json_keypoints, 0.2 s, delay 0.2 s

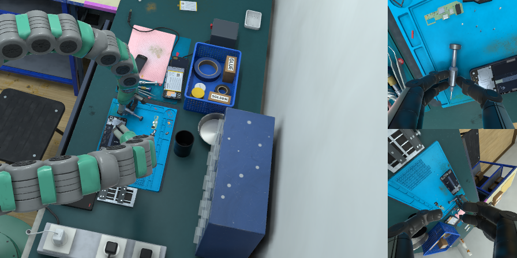R 641 -11 209, -2 63 -78, -49 67 55, 31, tips 0 -25 130, 12 24 131, -12 24 131. L 699 230 23, 3 3 -100, -74 -67 -4, 10, tips 0 14 144, 12 -13 146, -12 -13 146. Camera 455 -762 1531, 26 48 -84, 95 -29 13
{"right": {"points": [643.3, -86.2, 302.6, 654.1, -28.0, 195.1, 628.7, 6.5, 223.6], "thumb": [0.0, -24.9, 129.6], "index": [11.5, 23.7, 131.1], "middle": [-11.5, 23.7, 131.1]}, "left": {"points": [695.7, 227.2, 142.5, 687.6, 220.1, 22.0, 710.2, 240.4, 23.1], "thumb": [0.0, 14.2, 144.1], "index": [11.5, -13.2, 145.6], "middle": [-11.5, -13.4, 145.7]}}

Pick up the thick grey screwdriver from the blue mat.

{"right": {"thumb": [0.0, -24.7, 129.6], "index": [11.5, 23.6, 131.2], "middle": [-11.5, 23.6, 131.2]}, "left": {"points": [695.7, 227.2, 147.2, 691.4, 223.5, 26.9, 706.3, 236.9, 27.7], "thumb": [0.0, 4.2, 140.0], "index": [11.5, -5.4, 142.7], "middle": [-11.5, -6.3, 143.6]}}
